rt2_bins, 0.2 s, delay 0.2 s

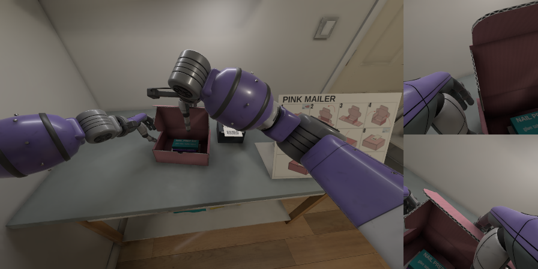R 595 -25 967, 12 -1 -99, 99 -7 12, 90, tips 15 -6 124, 21 98 126, 4 100 125, -12 101 122. L 638 117 874, 17 -40 -90, -98 6 -21, 51, tips 18 -14 124, 21 -80 125, 4 -80 125, -13 -81 122. Base. Head -9 41. Camera 190 -12 1237, 74 -11 -66, -15 -99 0

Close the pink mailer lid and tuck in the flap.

0 138 107 127 137 120 129 12 128 128 128 128 129 127 128 128 128 128 128 128 128 128 128 128 128 128 122 127 129 129 128 128 128 128 128 128 128 128 128 128 128 128 128 128
